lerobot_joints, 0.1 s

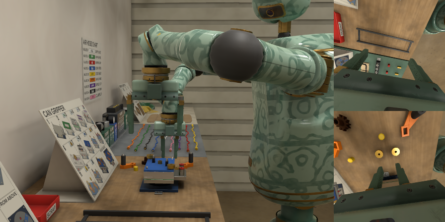R joints 104 36 -118 114 -116 77 -39, 417 -153 69, 1 1 -100, -100 -7 -1, 33. L joints 106 56 -88 116 139 -119 13, 423 254 233, 1 1 -100, -100 -3 -1, 108. Torso joints 352. Base. Camera 324 1140 384, 8 -99 -12, -100 -8 0
{"right_j1.pos": 104.4, "right_j2.pos": 35.9, "right_j3.pos": -118.1, "right_j4.pos": 113.8, "right_j5.pos": -115.7, "right_j6.pos": 77.3, "right_j7.pos": -38.6, "right_grip.pos": 30, "left_j1.pos": 105.8, "left_j2.pos": 56.3, "left_j3.pos": -88.3, "left_j4.pos": 116.0, "left_j5.pos": 138.6, "left_j6.pos": -119.2, "left_j7.pos": 12.6, "left_grip.pos": 98, "t1.pos": 351.9, "forward.pos": 0.0, "left.pos": 0.0, "turn_left.pos": 0.0}

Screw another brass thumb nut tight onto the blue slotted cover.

{"right_j1.pos": 104.3, "right_j2.pos": 39.3, "right_j3.pos": -121.7, "right_j4.pos": 117.6, "right_j5.pos": -118.7, "right_j6.pos": 75.1, "right_j7.pos": -44.6, "right_grip.pos": 30, "left_j1.pos": 105.8, "left_j2.pos": 56.3, "left_j3.pos": -88.4, "left_j4.pos": 116.0, "left_j5.pos": 138.6, "left_j6.pos": -119.2, "left_j7.pos": 12.6, "left_grip.pos": 98, "t1.pos": 351.9, "forward.pos": 0.0, "left.pos": 0.0, "turn_left.pos": 0.0}
